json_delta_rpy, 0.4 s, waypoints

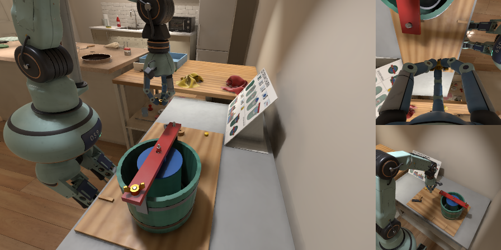R 388 -79 1045, 0 0 -100, -82 58 0, 12, tips 0 -12 146, 12 7 147, -14 7 147. Base. Camera 496 -586 1295, -3 83 -56, 100 6 4

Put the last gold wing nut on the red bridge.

{"arm": {"position": {"x": 32.7, "y": -47.7, "z": 17.6}, "rotation": {"roll": 0.0, "pitch": 0.0, "yaw": 2.5}, "grip": 0.00, "thumb": {"thumb_x": 0.0, "thumb_y": 3.9, "thumb_z": -1.6}, "index": {"index_x": -8.0, "index_y": -4.0, "index_z": -4.0}, "middle": {"middle_x": 9.0, "middle_y": -2.0, "middle_z": -3.0}}, "base": {"forward": 0.0, "left": 0.1, "turn_left": 0.0}}
